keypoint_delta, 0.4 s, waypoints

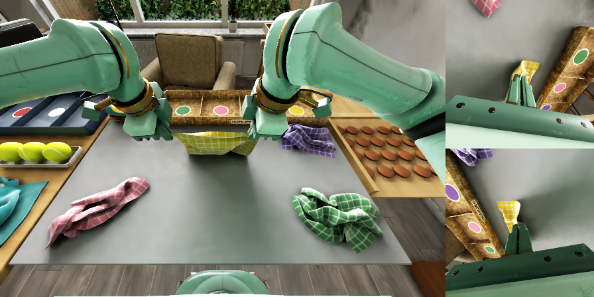R 75 269 260, -10 96 25, -3 25 -97, 2. L -143 282 269, 10 96 25, -2 -25 97, 2. Base. Head 0 52. Camera 1205, 0 78 62, 100 0 0

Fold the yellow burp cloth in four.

R500522473500509471500503479 L500520477501508470500502478 B500500500 E500500
